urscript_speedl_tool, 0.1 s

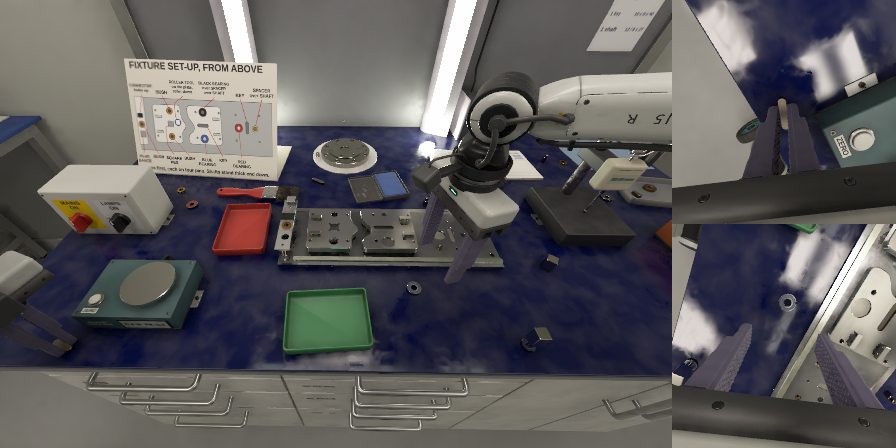R 181 385 298, 0 100 0, -28 0 96, 76. L -463 470 180, 0 100 0, 34 0 94, 9. Base. Head 0 46. Camera 486, 0 72 70, 100 0 0

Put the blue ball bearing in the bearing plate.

speedl(in_tool([0.000, 0.000, 0.000, 0.00, 0.00, 0.00]), a=5) # right
rq_move(104) # right
speedl(in_tool([0.000, -0.001, -0.057, 0.00, 0.00, 0.00]), a=5) # left
rq_move(242) # left
set_base([0.000, 0.000, 0.00])
set_head([0.00, 0.00])
